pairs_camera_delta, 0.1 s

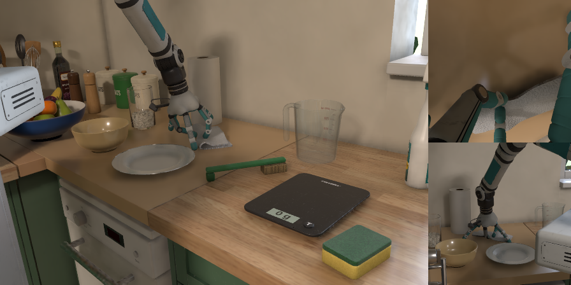R -64 -19 1225, 26 88 39, 88 -39 27, 88, tips 0 6 137, 112 -36 129, 67 93 131, -21 30 147, -111 -36 130. Camera 390, -5 -94 -32

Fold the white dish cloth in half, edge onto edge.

position x=+0 y=+1 z=+0 rotation rx=+0.0 ry=-0.1 rz=+0.2 grip=-5 thumb thumb_x=+0 thumb_y=+1 thumb_z=-1 index index_x=+1 index_y=+0 index_z=+0 middle middle_x=+2 middle_y=+2 middle_z=-2 ring ring_x=+4 ring_y=-7 ring_z=+2 little little_x=-1 little_y=+0 little_z=-1
